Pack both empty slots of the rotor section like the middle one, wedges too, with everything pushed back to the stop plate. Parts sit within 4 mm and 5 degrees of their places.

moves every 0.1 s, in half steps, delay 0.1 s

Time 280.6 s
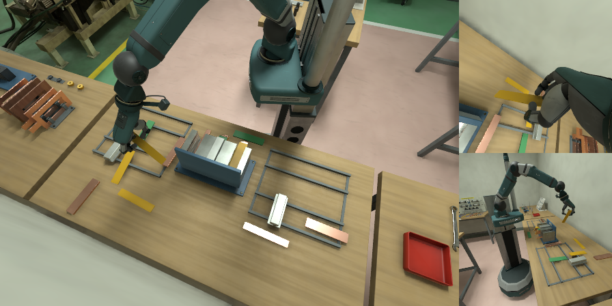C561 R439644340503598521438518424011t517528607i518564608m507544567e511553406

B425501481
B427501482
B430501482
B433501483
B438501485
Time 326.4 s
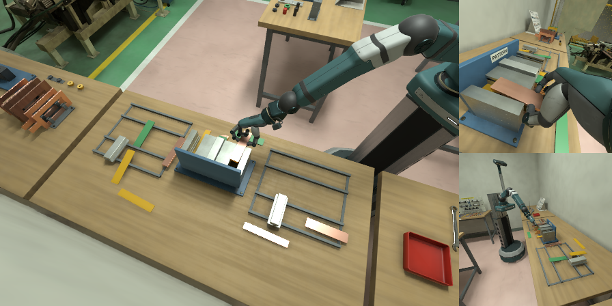C561 R518687362476586455410498544018t518523607i520568608m507545563e628592385

R501516502500500494500
R499516503503498489500
R497514505503498489500
R499506504
hold
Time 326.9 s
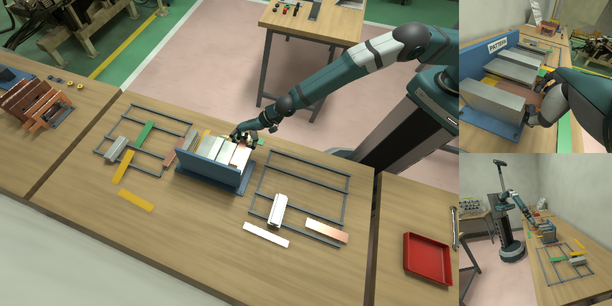C561 R518692362482588456411504545018t518523608i520568608m507545563e627597385

R499498504500500500500
hold
hold
R501500502t501509497i500491496
Rt501500500i500499500
Rt500498500i500502500
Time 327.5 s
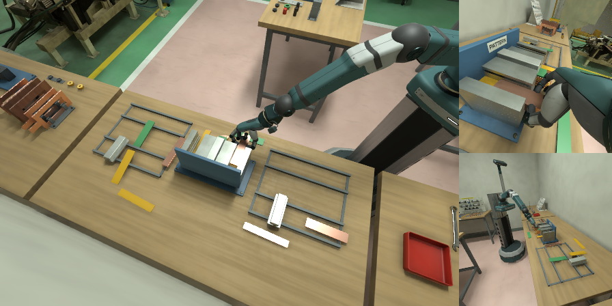C561 R517692362482588456410504544018t517523608i519568608m507545563e627597385

Rt500495501i500504500
Rt497489502i499512500m500499503
Rt497488504i497513502m500499506
Rt498494501i496508502
Rt499500499m500500506
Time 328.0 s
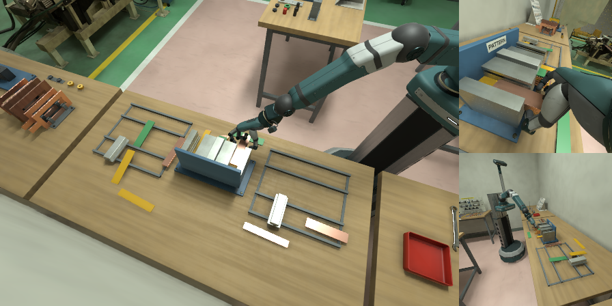C561 R517692363482588456411504545036t515511611i518580610m507544567e627597385

Rm500500506
Rt500502499
Ri500499500
hold
Rm500500501
hold
R504498513500502500500
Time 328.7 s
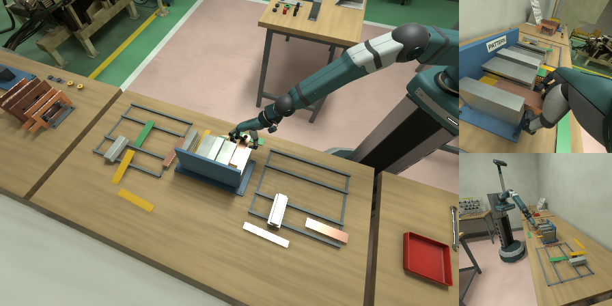C561 R518692363482588456411504545033t515513609i515580611m506544574e627597385

R513500534500504500500
R523500558500508500500
R531498576500512500500
R545498561
R563498524
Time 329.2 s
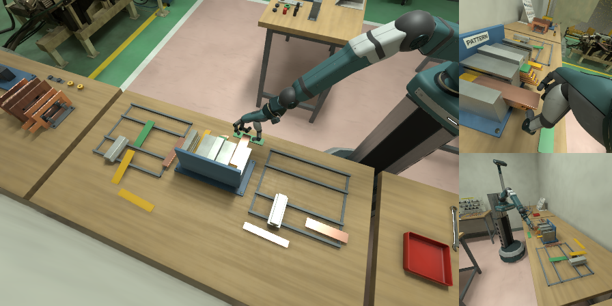C561 R523692375479588457414504550033t515513609i515580611m506544574e628591389

R553500482500496500500
R521500461500494500500
R494502456499494498500
R484500459499494498500
R486498465500494500500
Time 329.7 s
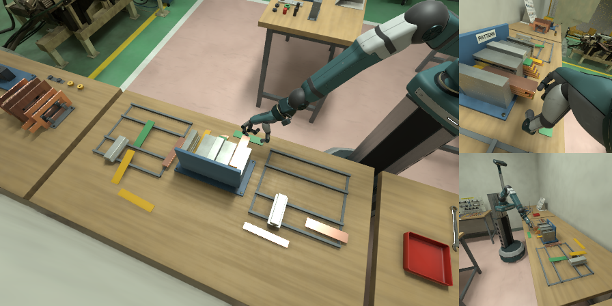C561 R530692370481588456412505548033t515513609i515580611m506544574e631585388

R488494470500494500500
R491494478
R492494484500498500500
R496498487500498500500
R497500491
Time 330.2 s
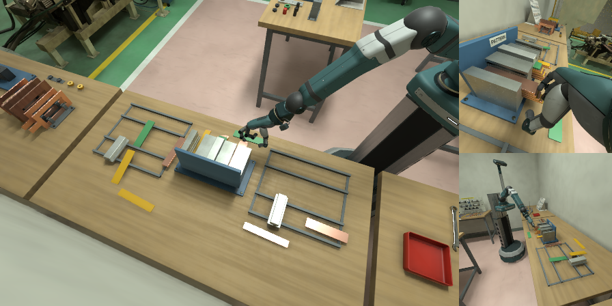C561 R527691364482588456411505545033t515513609i515580611m506544574e630587385

R498500494
hold
hold
R512490504503498501500t501502499i500498499
R527482506t500503499i500497499m500500499
R548474480504492501500t501506499i501495499m500500497
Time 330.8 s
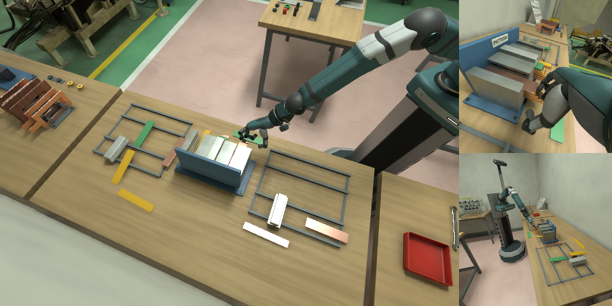C561 R528690363483588456410504544033t515514609i515580610m506544574e630586385

R562472446504486499500t501506499i501495499
R572480424504482499500t500499500i500501500m500500501
R579490419504480499500t500500499i500500499m500500501
R584498422504480499500t500498499i500502499m500500502
R585502426504480499500i500500498
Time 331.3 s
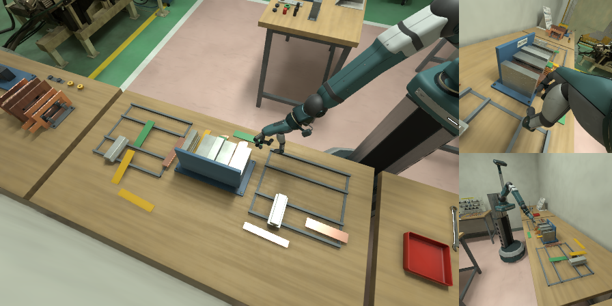C561 R543685351487589457406503533027t516518608i516576609m506544573e637574380

R588504429504480499500i500501499
R591504430504480499500
R594504433504480499500
R597506436504478499500
R598506440504478501500
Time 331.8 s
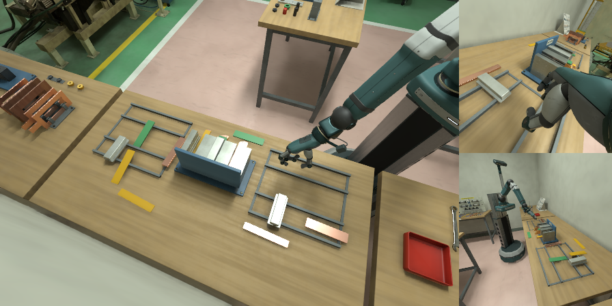C561 R566686334495591459401502516028t516517607i516577608m506544574e645567372

R600506446503478501500
R602504451502478499500
R605504455504478499500
R606506458504478499500
R608506462504478501500
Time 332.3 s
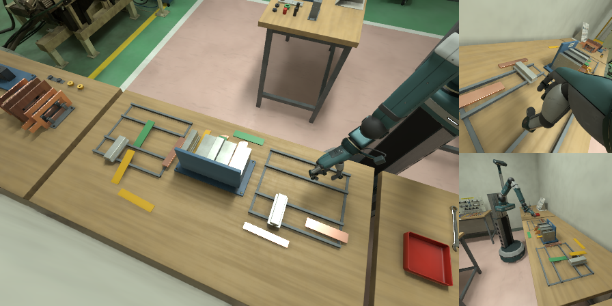C561 R592687322502592462400501497028t516517607i516577608m506544574e654561365

R609506468504476501500
R611506474504476501500
R611506480503476501500
R611506484503478501500
R596504489502480499500
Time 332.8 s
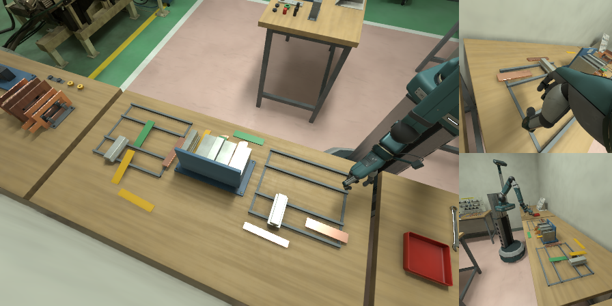C561 R619689315508594466403500476028t516517607i516577608m506544574e663556359

R574504494502484499500
R543502496502490499500
R518502496
hold
hold
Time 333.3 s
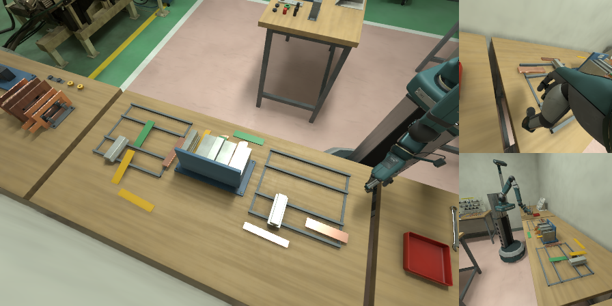C561 R635689314511594469406500465028t516517607i516577608m506544574e668555356

hold
B501500495
B501500487
B502500477
B504500467
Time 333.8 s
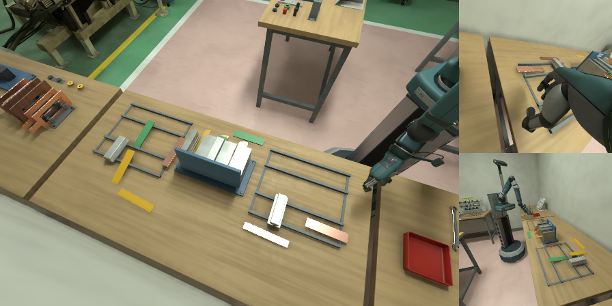C561 R633689316511594469405500467028t516517607i516577608m506544574e667555357

R499500503 B505500458
B506500449
B506500442
B508500435
B508499429
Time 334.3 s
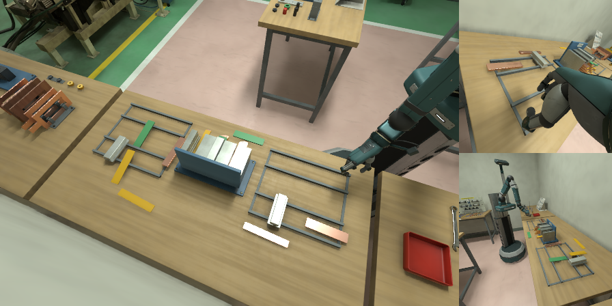C561 R617689331505594468401500484028t516517607i516577608m506544574e658555365

R498500501 B509499424
B509499419
B510499416
B510499414
B510499413
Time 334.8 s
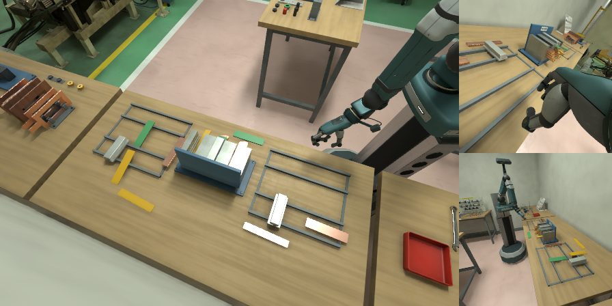C561 R597689362496594467401500512028t516517607i516577608m506544574e647555383

R501500502 B510499413
B510499415
B509499417
B509499422
B508499426
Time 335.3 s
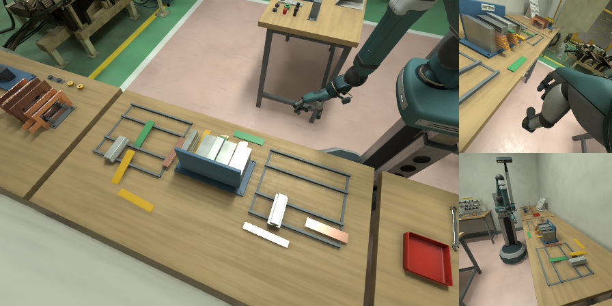C561 R586690401487594470409500542028t516517607i516577608m506544574e640555405

B508499432
B507499438
B507499445
B505500453
B504500462
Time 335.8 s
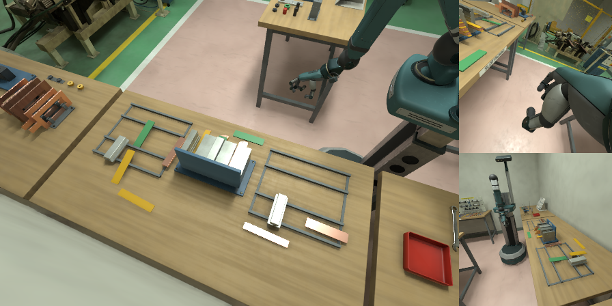C561 R586689430480594474421500561028t516517607i516577608m506544574e639555423

R499498498 B503500471
B502500481
B501500490
B503500498
R502500499 B508500502
